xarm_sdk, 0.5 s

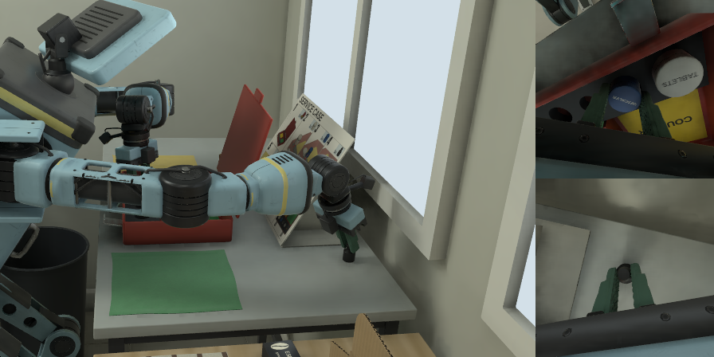R 774 -245 882, 42 22 -88, 46 -89 0, 17. L 321 84 886, 8 -7 -99, 64 77 0, 39. Base. Camera 275 -1501 1533, 22 91 -36, 98 -20 7
right.set_servo_cartesian([773.8, -244.6, 881.8, -179.9, -27.9, 27.1])
right.set_gripper_position(134)
left.set_servo_cartesian([320.8, 83.6, 886.1, -179.8, 6.1, 140.3])
left.set_gripper_position(300)
base.move(0.0, 0.0, 0.0)

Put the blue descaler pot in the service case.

right.set_servo_cartesian([773.9, -244.7, 881.7, -179.9, -28.0, 27.1])
right.set_gripper_position(101)
left.set_gripper_position(416)
